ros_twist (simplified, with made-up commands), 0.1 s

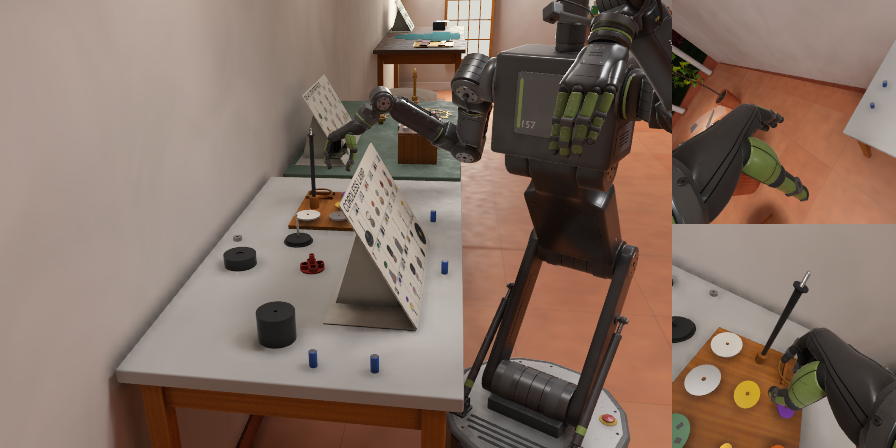R 132 -590 132, 22 5 -97, 41 -91 5, 25, tips 15 19 125, 15 75 126, 6 43 74, -10 40 66, -21 39 59. L 548 215 436, 0 0 -100, -100 0 0, 96, tips 15 12 123, 21 -106 124, 4 -106 125, -13 -107 122, -28 -104 102. Base. Camera 1483 538 708, -70 -59 -40, -64 77 -3

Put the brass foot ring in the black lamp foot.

right_twist: {linear: {x: -0.028, y: -0.186, z: -0.138}, angular: {x: 0.00, y: 0.04, z: 0.02}}
right_gripper: {position: 0.025}
right_thumb: {thumb_x: 0.000, thumb_y: 0.000, thumb_z: 0.000}
right_index: {index_x: 0.000, index_y: 0.000, index_z: 0.000}
right_middle: {middle_x: 0.000, middle_y: 0.000, middle_z: 0.000}
right_ring: {ring_x: 0.000, ring_y: 0.000, ring_z: 0.000}
right_little: {little_x: 0.000, little_y: 0.000, little_z: 0.000}
left_twist: {linear: {x: 0.000, y: 0.000, z: 0.000}, angular: {x: 0.00, y: 0.00, z: 0.00}}
left_gripper: {position: 0.096}
left_thumb: {thumb_x: 0.000, thumb_y: 0.000, thumb_z: 0.000}
left_index: {index_x: 0.000, index_y: 0.000, index_z: 0.000}
left_middle: {middle_x: 0.000, middle_y: 0.000, middle_z: 0.000}
left_ring: {ring_x: 0.000, ring_y: 0.000, ring_z: 0.000}
left_little: {little_x: 0.000, little_y: 0.000, little_z: 0.000}
cmd_vel: {linear: {x: 0.000, y: 0.000}, angular: {z: 0.00}}
